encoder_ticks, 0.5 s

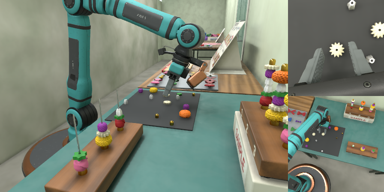R joints 22 4 107 -5 90 -12, 555 -214 59, -37 6 -93, 16 99 0, 43. Camera 583 -982 301, -15 93 -32, 99 15 -4
2293,2098,3268,1994,3070,1916,43

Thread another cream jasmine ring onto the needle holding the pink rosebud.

2296,2107,3287,1994,3042,1916,43
